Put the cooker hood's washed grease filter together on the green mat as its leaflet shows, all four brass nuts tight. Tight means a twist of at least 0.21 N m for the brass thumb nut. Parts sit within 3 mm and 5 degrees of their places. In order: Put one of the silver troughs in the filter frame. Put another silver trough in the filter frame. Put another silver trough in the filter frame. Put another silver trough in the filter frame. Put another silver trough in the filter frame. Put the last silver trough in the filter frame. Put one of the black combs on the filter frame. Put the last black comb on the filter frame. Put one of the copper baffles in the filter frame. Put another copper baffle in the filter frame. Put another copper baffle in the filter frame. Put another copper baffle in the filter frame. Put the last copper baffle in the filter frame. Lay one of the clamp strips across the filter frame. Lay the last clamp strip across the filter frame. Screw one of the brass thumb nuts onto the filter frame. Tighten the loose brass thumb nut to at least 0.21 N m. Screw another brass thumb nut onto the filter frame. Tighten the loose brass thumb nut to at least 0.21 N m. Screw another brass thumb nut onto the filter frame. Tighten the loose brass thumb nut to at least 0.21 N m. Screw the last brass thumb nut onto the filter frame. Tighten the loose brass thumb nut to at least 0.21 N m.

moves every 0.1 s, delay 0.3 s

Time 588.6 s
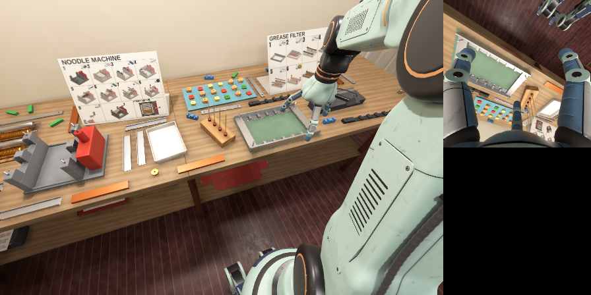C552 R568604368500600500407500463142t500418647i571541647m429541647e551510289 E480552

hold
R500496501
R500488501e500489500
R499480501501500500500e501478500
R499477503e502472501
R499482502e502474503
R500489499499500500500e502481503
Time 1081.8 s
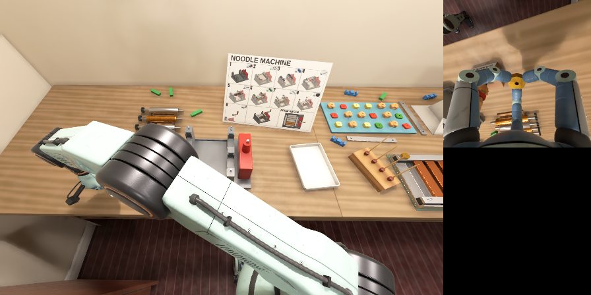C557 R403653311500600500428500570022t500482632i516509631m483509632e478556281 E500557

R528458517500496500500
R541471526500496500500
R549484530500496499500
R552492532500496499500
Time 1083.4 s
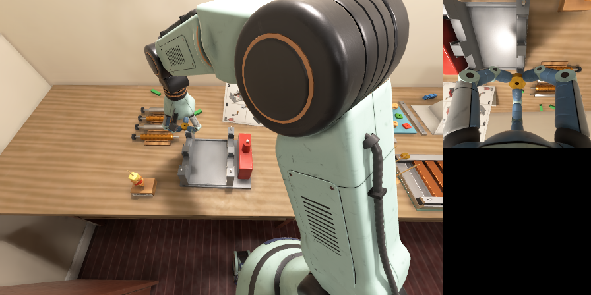C557 R471622353499600500413499550022t500482632i517509632m483510632e522522292 E500557

R560499508501496499500t500507495i490496495m510494493
R562499504501496500500
R562500500500496500500
R561500499500496499500
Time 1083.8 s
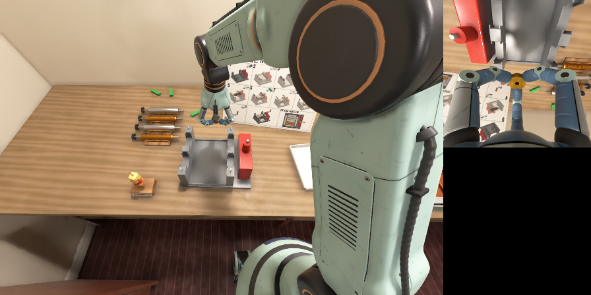C557 R497622361500600500410500544022t500482632i517509632m483510632e533518293 E500557

R561499498500496499500
R561499497500496499500
R561500496500496499500
R562500496500496499500
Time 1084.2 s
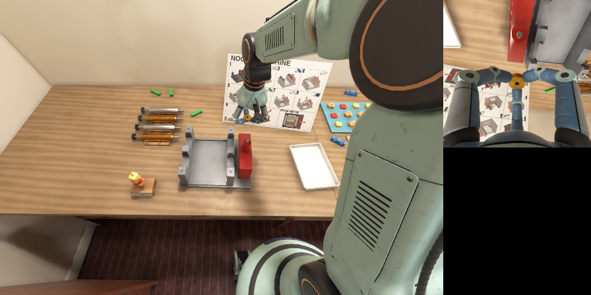C557 R525621362499600500408499539022t500482631i516509632m483510632e545514290 E500557

R562500496500496499500
R561500497500496499500
R562500497499496499500
R561500496499496499500
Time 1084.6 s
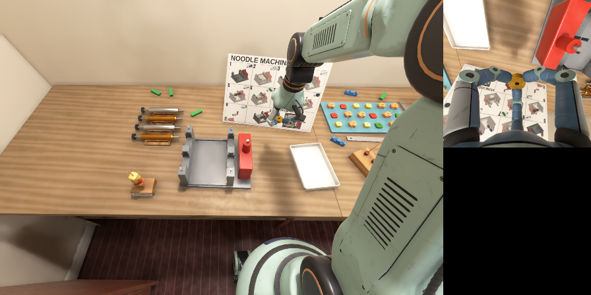C557 R552621362499600501406499533022t500482631i516509631m483510632e554512287 E500557

R562500495500496499500
R561499493500496499500
R561500490500496499500
R560500486500495499500
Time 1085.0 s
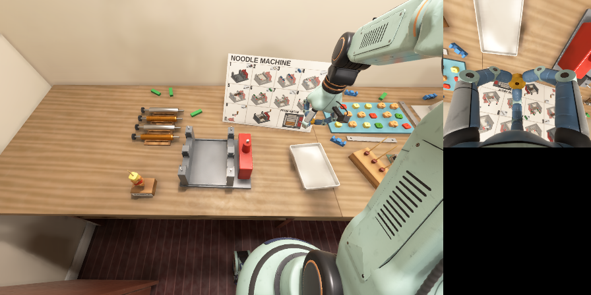C557 R579621360499600500404499527022t500482631i516509631m483510632e563513288 E500557

R559500483500495499500t500507496i491497495
R559500479500496498500
R556500476500496499500
R556500472500496499500
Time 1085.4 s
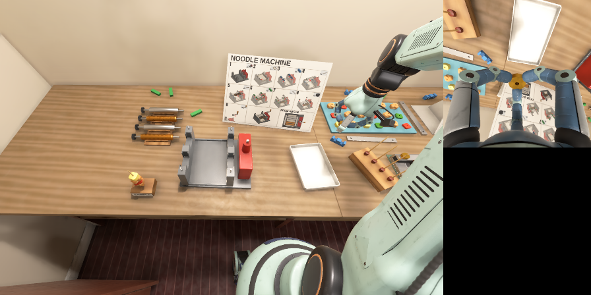C557 R606621357499600500402499520022t500482631i516509631m483510632e573515289 E500557

R554500470500496499500
R552499468500496499500
R552500465500496499500
R551500464500496499500
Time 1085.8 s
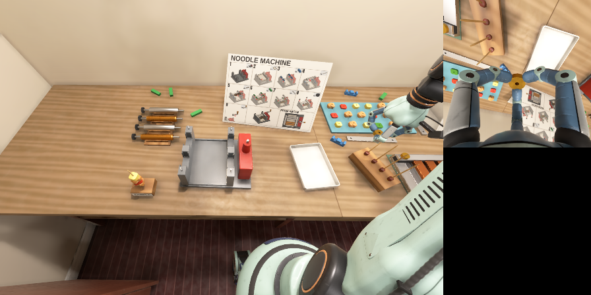C557 R631621347499600500401499514022t500482631i516509631m483510632e583517287 E500557

R550501463499496499500
R549503463499496499500
R549505463500496499500
R548510464500496499500t500506496i493497496
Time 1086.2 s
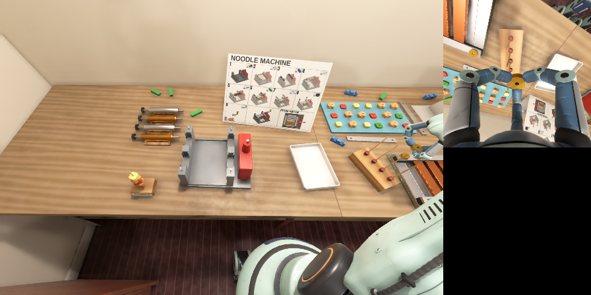C557 R651621334500600501400500508022t500482631i516509631m483510632e594520283 E500557

R546517465500496499500t500507496i491497496
R536532474500496499500
R523546484500496499500
R511553493499496499500m511493492
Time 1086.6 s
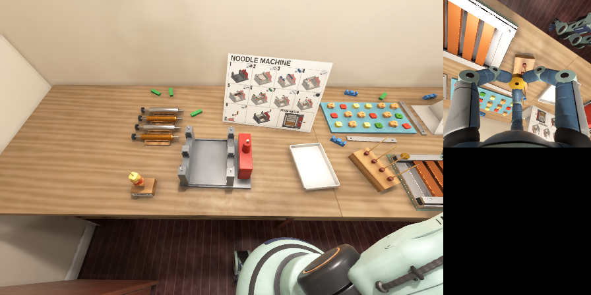C557 R676623317500600501400500501022t500482631i516509631m483510632e606525279 E500557

R503551499499496499500
R499542501
R499530501500499499500
R499517500
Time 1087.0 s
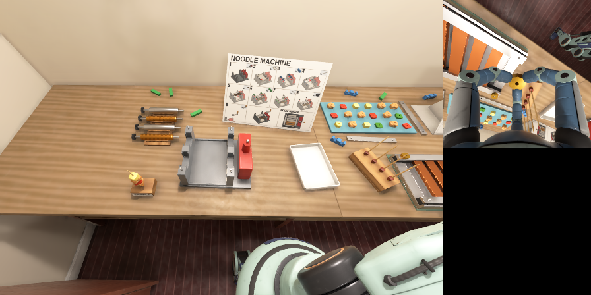C557 R687638309500600501400500496022t500482631i516510632m483510632e618536279 E500557

Rt500506497i494497497m510495494
Rt500505497i495498497m509495494
Rt500504497i495498498m508496495
R500500501
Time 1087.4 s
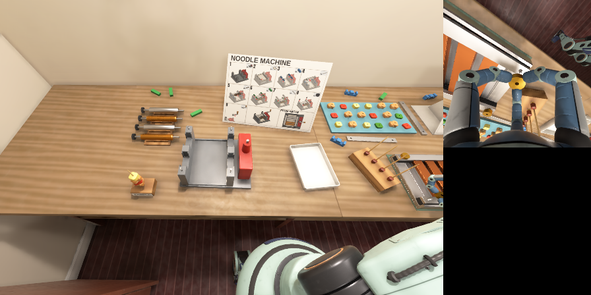C557 R687655309500600500400500492022t500482632i516510632m483510632e622542281 E500557

R501503500
R501505499501500501500
R501506499
R501506499
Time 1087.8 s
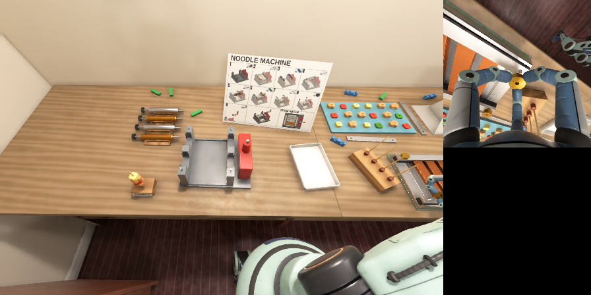C557 R687655309501600500400501492022t500482631i516510632m483510632e622542281 E500557

R501505500
R501504500
R500503500
R500503500
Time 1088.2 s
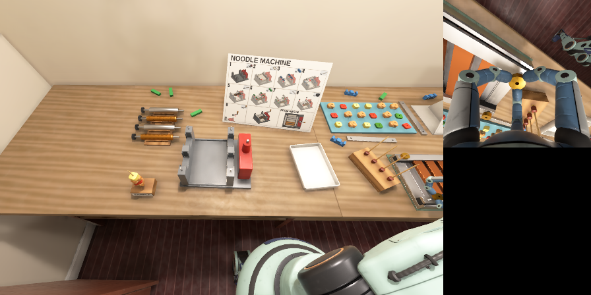C557 R688657309500600501400500492022t500482631i516510632m483510632e624543281 E500557

R500504500i495498497
R500505500m509495494
Rt500506497i494497497
Rt500507496i493497497m510494493
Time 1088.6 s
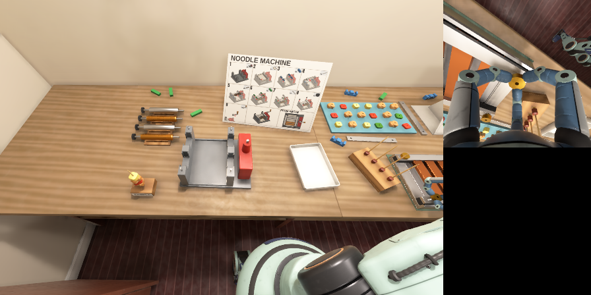C557 R688659309500600501400500492022t500482631i516510632m483510632e624544281 E500557

Rm511494493
hold
Ri493497498
R499502500
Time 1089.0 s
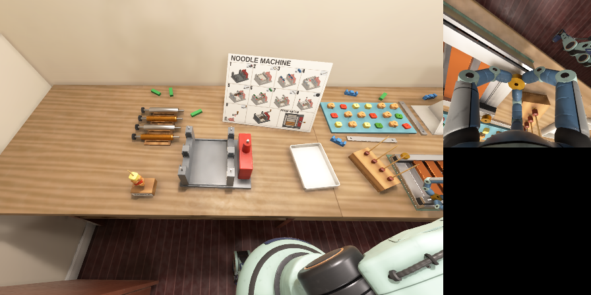C557 R688660309500600501400500492021t500482631i515509630m483510631e625545281 E500557

R500500500
R501501500
R502501500
R501501501i494497498m510494494
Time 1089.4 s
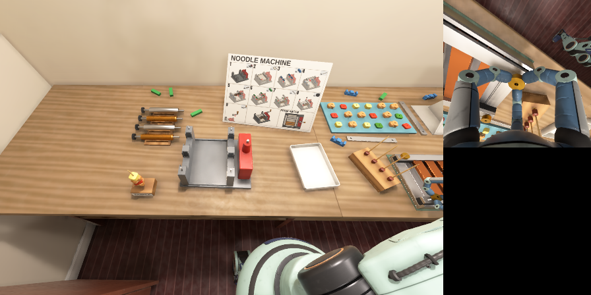C557 R688660309500600501400500492021t500482631i516509630m483510631e624544281 E500557

R500501502i492496497m511493493
R498501502t500506496i494497497
R497501501t500507496i492497496
R497501500
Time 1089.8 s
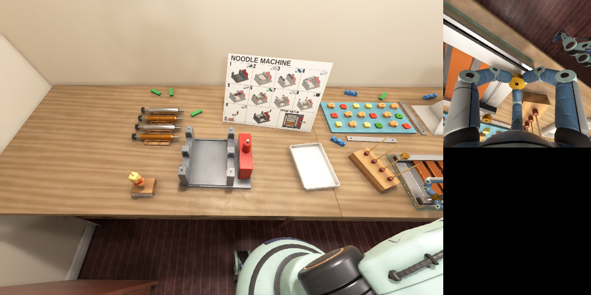C557 R688659309500600501400500492022t500482631i516509631m483510631e625545281 E500557

R497501498
R498501497i493497497
R500502496
R502502497
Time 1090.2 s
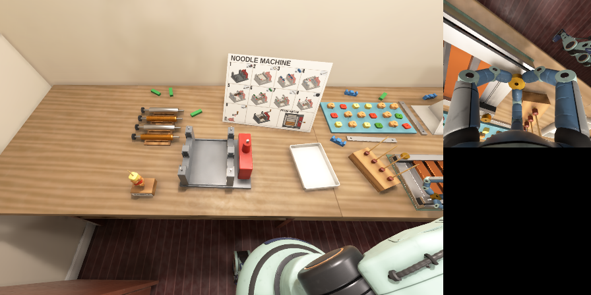C557 R688659309500600501400500492021t500482631i516509631m483510631e624544281 E500557

R503502498
R503502500
R503502501
R501503501
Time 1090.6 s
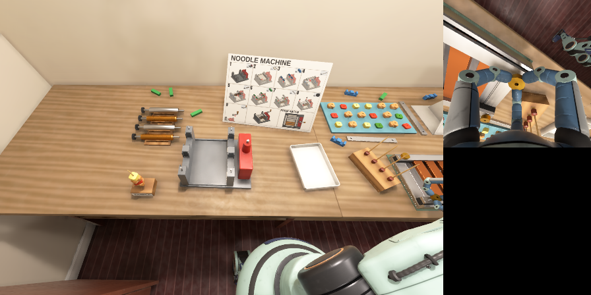C557 R688659308500600501400500492021t500482631i515509631m483509631e624544281 E500557

R498504501
hold
hold
hold
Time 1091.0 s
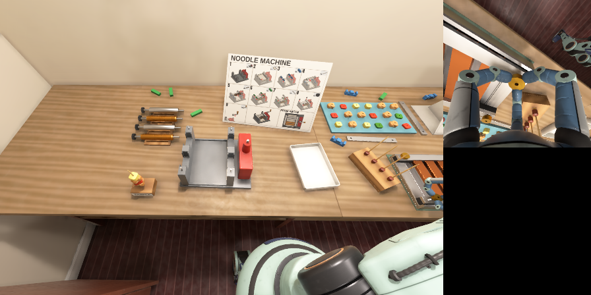C557 R688660308500600501400500492021t500482631i515509631m483510631e625545281 E500557

R499498501
R498493502
R496490507
R494491511500499500500t500506496i495498499m510494494
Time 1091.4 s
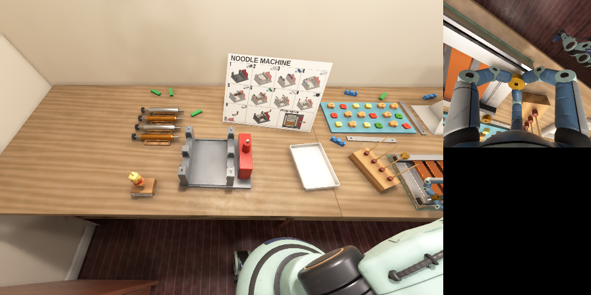C557 R688660309500600501400500492021t500482631i516509630m483509631e625545281 E500557

R496495508t500505497i497499499m508495495
hold
Ri496498498
R500500500
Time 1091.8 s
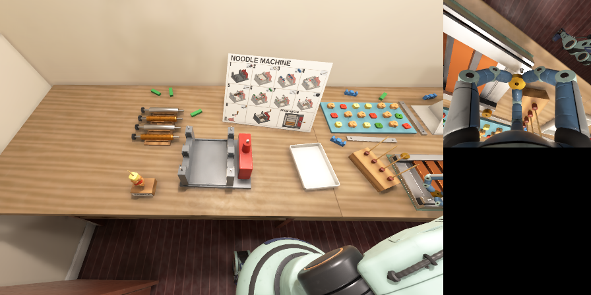C557 R686656311500600501400500492022t500482631i516509632m483510631e623543282 E500557

hold
R499503497
R498505494499500500500
R498506492
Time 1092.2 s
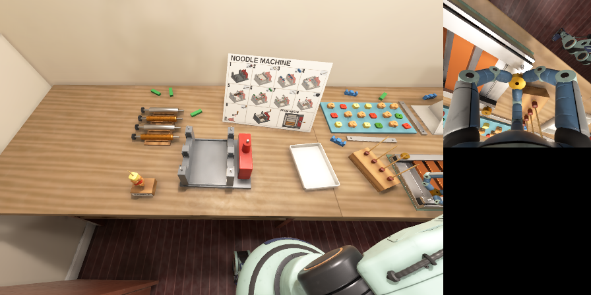C557 R686656312500600501400500492022t500482631i517510632m483510631e622542282 E500557

R498505493
R499505496
R500504499
R500504500
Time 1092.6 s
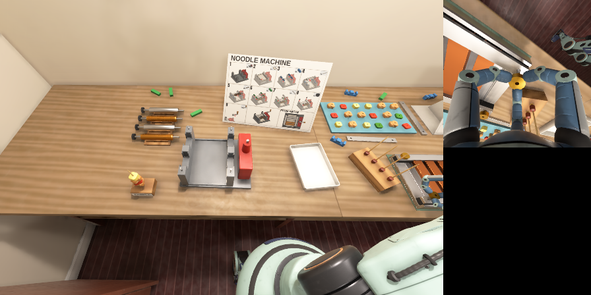C557 R685658309500600500400500492022t500482631i517510632m483510631e622543282 E500557

R500504500i495498497m508495495
R500505500t500506497i494497497m509494495
R500507499t500507496i492497496m510494494
Ri492496496
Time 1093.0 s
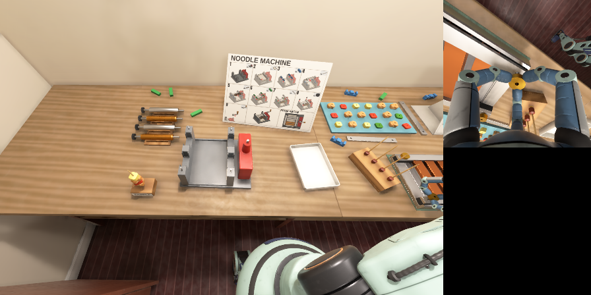C557 R685659309500600500400500492022t500482631i516509632m483510631e623543281 E500557

hold
hold
R500503500
R500501500
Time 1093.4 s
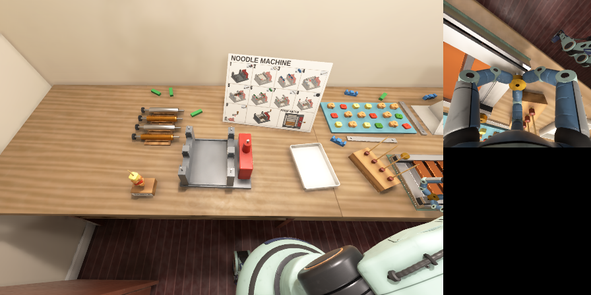C557 R686660309500600500400500491021t500483629i516510631m483510631e623543282 E500557

R501501500
R502502500t500505498m511493493
R502502501
R500502502
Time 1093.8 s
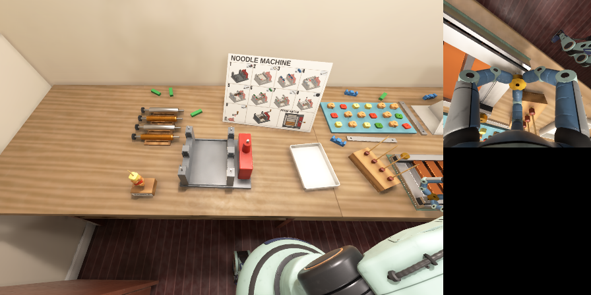C557 R686660309500600500400500492021t500483630i516509631m483510631e623543282 E500557

R499502502
R497502501
R497502500
R497502498
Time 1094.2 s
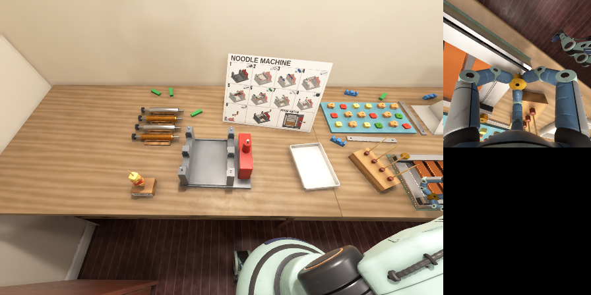C557 R686660309500600500400500492021t500483630i516509631m483510631e623543282 E500557

R498502497
R500502497
R502502497
R503502498
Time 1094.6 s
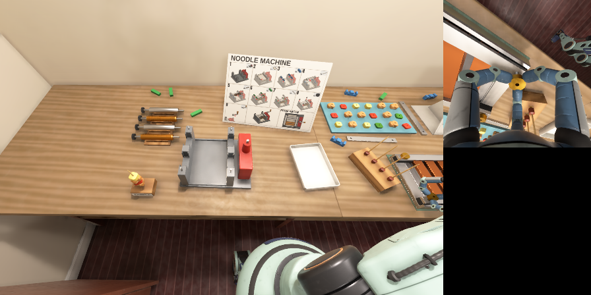C557 R685660309500600500400500492021t500482630i516509631m483510631e623543282 E500557

R503502500i491497496m510493494
R503503501
R501504502
R499504502
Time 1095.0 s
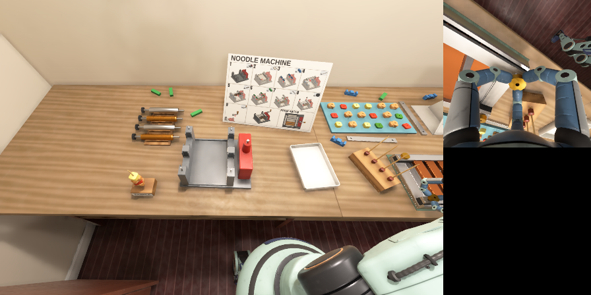C557 R685660308500600500400500491021t500483630i516509631m484510630e623543281 E500557

R499504501
hold
hold
R499499501
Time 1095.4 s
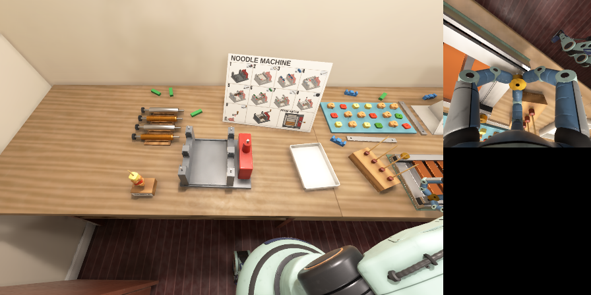C557 R686660309500600500400500492021t500483630i516509631m484510630e623543282 E500557

R499494502
R497492507500499500500
R494492511500498500500t500504498i493498496m510494494
R495495509t500503499i495499497m508495495
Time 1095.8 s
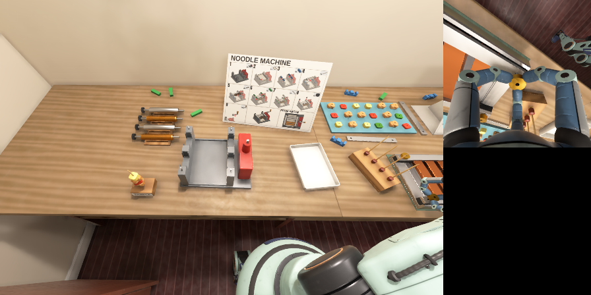C557 R685659309500600500400500492021t500482631i516509632m483510631e623543281 E500557

hold
hold
hold
hold
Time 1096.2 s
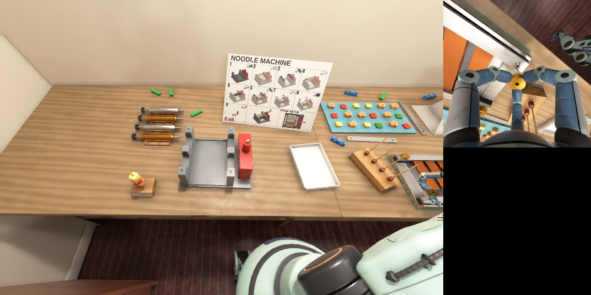C557 R684657312500600500401500490022t500482631i516510632m483510631e621541283 E500557

hold
R501501497
R503502494
R503503493
R503502494
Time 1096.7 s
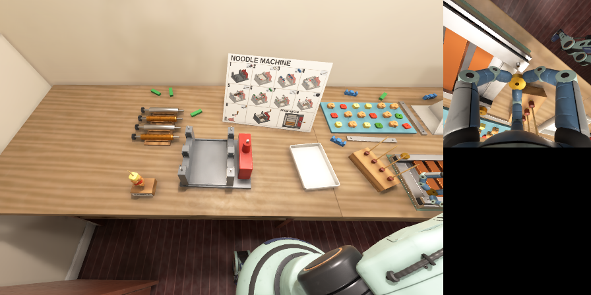C557 R684657312500600500401500490022t500482632i516510632m483510631e621541283 E500557

R503502494
R503503494
R502503496
R501503499500500499500
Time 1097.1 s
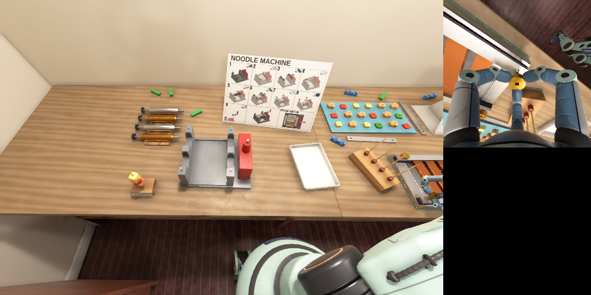C557 R685658309500600500401500490022t500482632i516510632m483510631e622542282 E500557

R500503500
R500504500m507495496
R500504500
R500504500
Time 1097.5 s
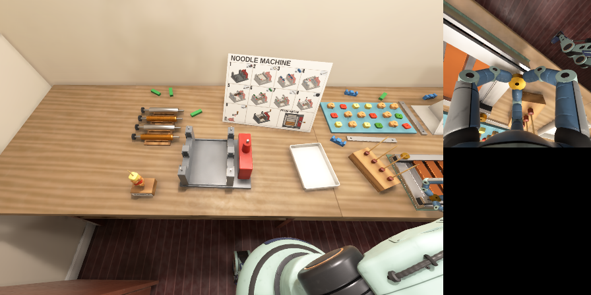C557 R686659308500600500401500490022t500482632i516510632m483510631e623543281 E500557

hold
R500501500
hold
hold
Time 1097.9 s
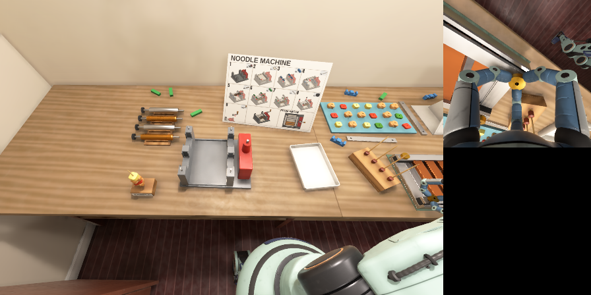C557 R686661308500600500401500490022t500482632i516510632m483509631e623543281 E500557

R499502500
R499504501500504500500t500504497i494497497m508497497
R499503501500522500500
R499502500500541500500t500505497i493497496m508496496
R499502500500551500500t500506497i491497495m508495495
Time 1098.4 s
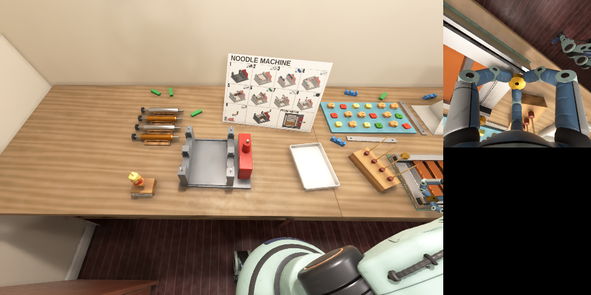C557 R686661308501600500401501490022t500481632i516510632m483509631e624544281 E500557

R500502500500553501500t500507497i490497494m509494495
R500502500500553501500
R500502500500554500500
R499502501500553500500
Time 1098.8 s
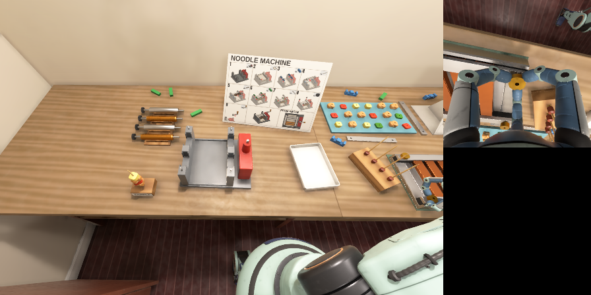C557 R686661308501600500408501539021t500482631i517509631m484510631e624544281 E500557

R499502501500553500500
R500502500500552500500
R500502500500552500500
R500502500500552500500
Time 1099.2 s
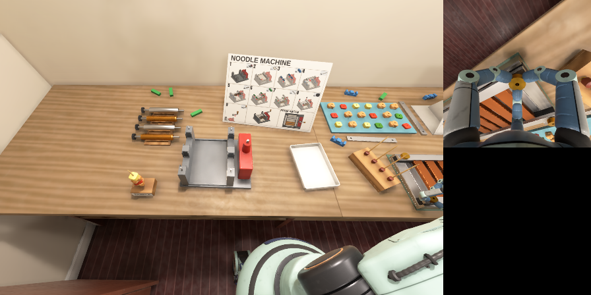C557 R686662308500600500464500593021t500482631i516509631m484510631e624544282 E500557

R500502500500552500500
R500502500500553500500
R500501500500550500500
R500501500500532500500
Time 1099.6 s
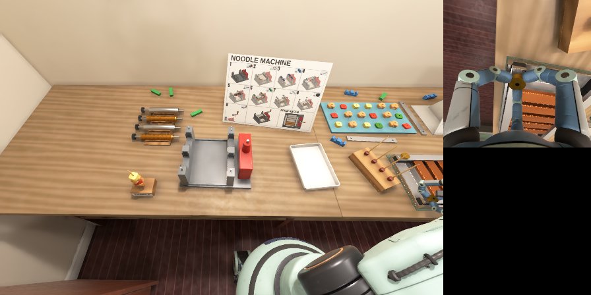C557 R686662308501600500540500592021t500482631i516509631m484510631e624544282 E500557

hold
R500502500501502500500
hold
hold
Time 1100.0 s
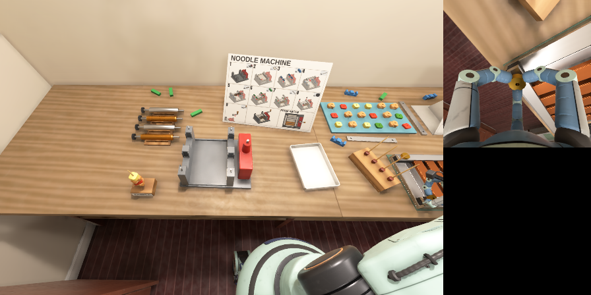C557 R686662308501600499587500549021t500482631i516509631m484510631e624544282 E500557

R501502500500496501500t500505498i492498496m507495496
R501502500500490501500t500502499i497499499m503498499
R500502500500473500500t500499500i501500500m499501500
R500502500500457500500t500497500i503501500m498502500
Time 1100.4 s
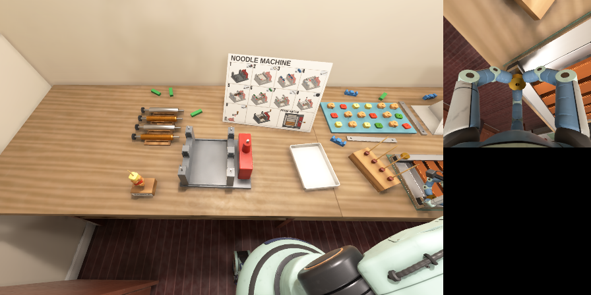C557 R686662308501600500588499547021t500482631i516509631m484510631e624544282 E500557

R500502500500450500500t500495500i504502500m496503500
R501501500500448500500t500493501i505503501m495503501
R500500500500448500500
R500499500500448500500m498501501
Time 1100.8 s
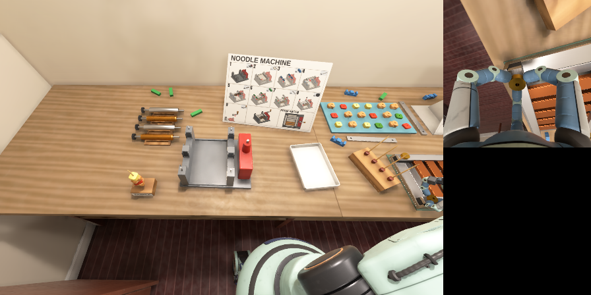C557 R686662308500600500564500577025t500480631i518510631m482510631e624544282 E500557

R500499500500447500500
R500500500500449500500
R500500500500448500500
R500500500500448500500
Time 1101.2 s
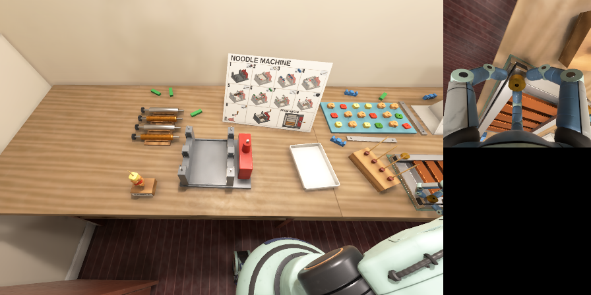C557 R686662308500600500491500600036t500474632i522513632m477513632e624544282 E500557

R500500500500448500500
R500500500500448500500
R500500500500448500500
R500500500500453500500
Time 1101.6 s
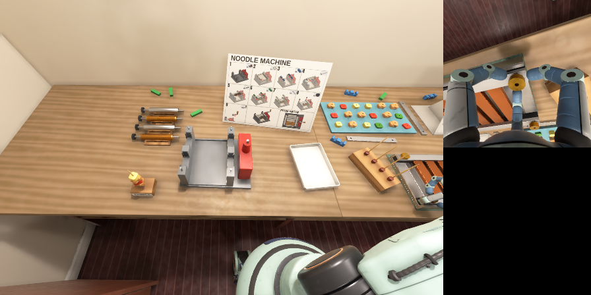C557 R686662308500600500424500565037t500473632i522513632m477513632e624544282 E500557

R500500500500470500500
R500500500500489500500
hold
hold
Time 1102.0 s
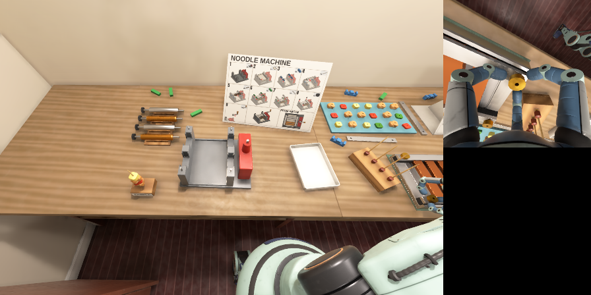C557 R686662308500600500400500494037t500473632i522513632m477513632e624544282 E500557

Rt500506500i496498500m504498500
R499499500
Rt500505500i496498500m504498500
R500500501500504500500t500503500i496498500m504498500
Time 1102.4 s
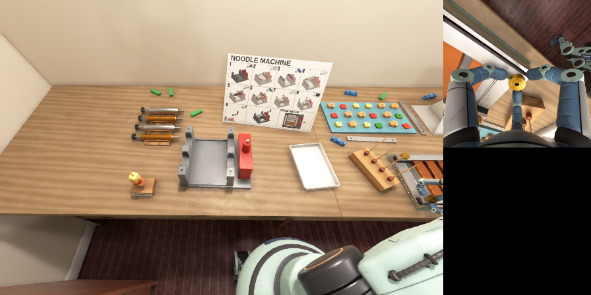C557 R686662308500600500401500485037t500473632i522513632m477513632e624544282 E500557

R500500501500523500500t500498500i499499500m502499500
R500500500500542500500t500503497i494496496m506496496
R500500500500551500500t500512492i483491487m515491488
R500500500500553500500t500519487i475487478m523487479
